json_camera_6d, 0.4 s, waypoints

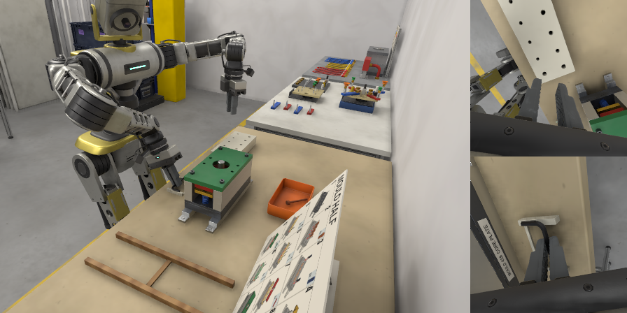R -195 88 1009, 40 88 24, -81 22 54, 5. L -14 -176 1136, -7 88 47, 49 44 -75, 22. Base. Camera 1436, 6 -88 -47
{"right": {"position": [-0.195, 0.088, 1.009], "rotation": [-0.420, 0.409, -0.810, -0.815, 0.223, 0.535], "gripper": 0.005}, "left": {"position": [-0.014, -0.176, 1.136], "rotation": [0.867, -0.184, 0.464, 0.494, 0.441, -0.749], "gripper": 0.022}, "base": [0.000, 0.000, 0.000]}

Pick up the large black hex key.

{"right": {"position": [-0.193, 0.063, 0.995], "rotation": [-0.448, 0.405, -0.797, -0.815, 0.182, 0.550], "gripper": 0.000}, "left": {"position": [-0.014, -0.176, 1.135], "rotation": [0.867, -0.184, 0.464, 0.494, 0.441, -0.749], "gripper": 0.022}, "base": [0.000, 0.000, 0.000]}
